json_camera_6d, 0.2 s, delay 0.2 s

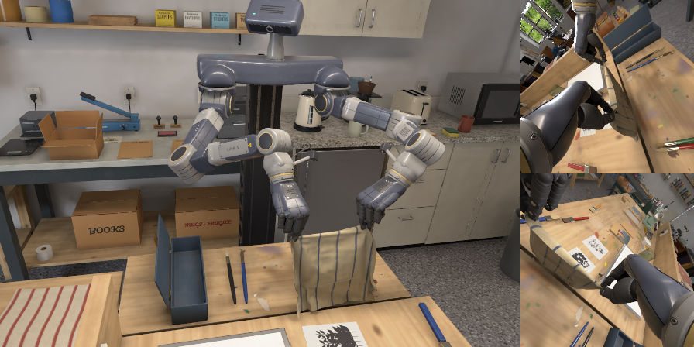R 82 154 908, -5 90 43, 40 41 -82, 0, tips 14 38 125, 19 50 126, 7 45 63, -10 43 56, -22 42 51. L 273 132 941, -5 90 44, 93 -12 35, 0, tips 15 -39 125, 17 -53 126, 6 -45 62, -10 -43 56, -22 -42 51. Base. Camera 777, 5 -90 -44
{"right": {"position": [0.082, 0.154, 0.908], "rotation": [0.917, -0.134, 0.376, 0.396, 0.414, -0.819], "gripper": 0.000, "thumb": [0.014, 0.038, 0.125], "index": [0.019, 0.050, 0.126], "middle": [0.007, 0.045, 0.063], "ring": [-0.010, 0.043, 0.056], "little": [-0.022, 0.042, 0.051]}, "left": {"position": [0.273, 0.132, 0.941], "rotation": [-0.365, -0.427, 0.827, 0.930, -0.120, 0.348], "gripper": 0.000, "thumb": [0.015, -0.039, 0.125], "index": [0.017, -0.053, 0.126], "middle": [0.006, -0.045, 0.062], "ring": [-0.010, -0.043, 0.056], "little": [-0.022, -0.042, 0.051]}, "base": [0.000, 0.000, 0.000]}

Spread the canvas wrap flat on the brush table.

{"right": {"position": [0.075, 0.180, 0.951], "rotation": [0.917, -0.133, 0.377, 0.397, 0.405, -0.824], "gripper": 0.000, "thumb": [0.016, 0.053, 0.120], "index": [0.019, 0.037, 0.120], "middle": [0.007, 0.045, 0.063], "ring": [-0.010, 0.043, 0.056], "little": [-0.021, 0.041, 0.051]}, "left": {"position": [0.265, 0.158, 0.984], "rotation": [-0.367, -0.423, 0.829, 0.929, -0.122, 0.349], "gripper": 0.000, "thumb": [0.017, -0.055, 0.120], "index": [0.019, -0.038, 0.120], "middle": [0.007, -0.045, 0.063], "ring": [-0.011, -0.043, 0.056], "little": [-0.021, -0.041, 0.052]}, "base": [0.000, 0.000, 0.000]}
